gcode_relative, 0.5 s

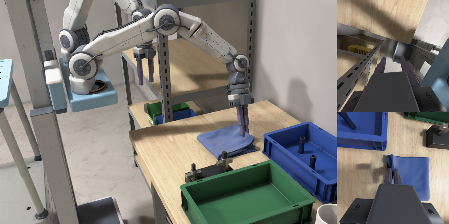R 762 -480 51, -9 -41 -91, -100 1 9, 5. L 504 -157 184, -5 -3 -100, -93 -37 6, 40. Camera 178 -1421 699, 27 85 -45, 94 -34 -6

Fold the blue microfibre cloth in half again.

T1 G91 G1 X-0.1 Y0.6 Z-3.9 A0.0 B0.0 C0.0 S0.0
